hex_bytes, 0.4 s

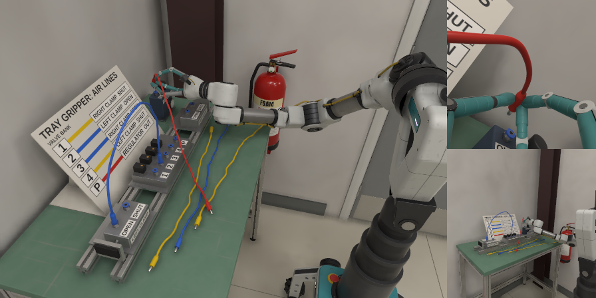R -243 561 1108, -88 9 46, 44 -19 88, 5, tips 0 -16 198, 5 3 197, -4 3 197. Camera 740, 1 62 78, 100 -1 0

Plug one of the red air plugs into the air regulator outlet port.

75B8F094B67A5C29CBCFF8008008008008008007F380780B
